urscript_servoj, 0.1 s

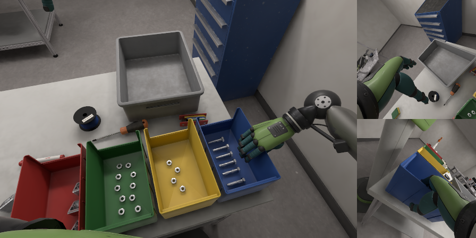R joints 42 46 -50 100 108 -88 -81, 395 -151 63, -12 17 -98, -54 81 21, 34, tips 15 22 124, 21 70 125, 4 71 125, -12 71 122, -27 73 109. L joints -9 121 38 115 101 -75 51, 455 320 444, 0 0 -100, -99 -15 0, 96, tips 15 12 123, 21 -106 124, 4 -106 125, -13 -107 122, -28 -104 102. Camera 120 17 590, 55 13 -82, 23 -97 0
servoj([0.7252, 0.8018, -0.8798, 1.7523, 1.8772, -1.5397, -1.4079]) # right
rq_move(166) # right
set_thumb([0.015, 0.022, 0.124]) # right
set_index([0.021, 0.070, 0.125]) # right
set_middle([0.004, 0.071, 0.125]) # right
set_ring([-0.012, 0.071, 0.122]) # right
set_little([-0.027, 0.073, 0.109]) # right
servoj([-0.1531, 2.1058, 0.6664, 2.0045, 1.7631, -1.3087, 0.8972]) # left
rq_move(0) # left
set_thumb([0.015, 0.012, 0.123]) # left
set_index([0.021, -0.106, 0.124]) # left
set_middle([0.004, -0.106, 0.125]) # left
set_ring([-0.013, -0.107, 0.122]) # left
set_little([-0.028, -0.104, 0.102]) # left

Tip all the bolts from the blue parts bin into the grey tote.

rq_move(186) # right
set_thumb([0.015, 0.026, 0.124]) # right
set_index([0.021, 0.065, 0.125]) # right
set_middle([0.004, 0.066, 0.125]) # right
set_ring([-0.012, 0.066, 0.122]) # right
set_little([-0.027, 0.068, 0.109]) # right
